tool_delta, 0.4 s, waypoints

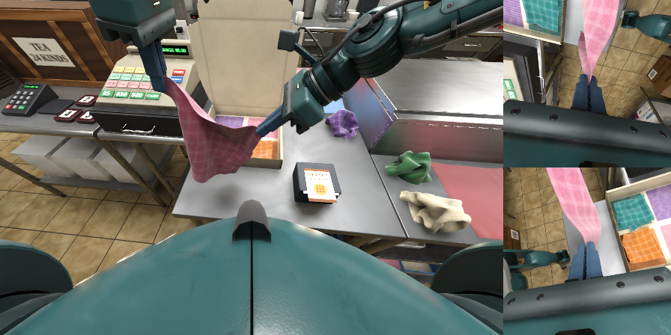R 25 231 284, -65 75 10, 15 0 99, 2. L -161 141 300, -15 99 1, -10 0 -99, 2. Base. Head 0 52. Camera 496, 0 79 62, 100 0 0

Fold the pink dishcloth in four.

R513481472503472496499 L492520520501520500498 B500500500 E499500
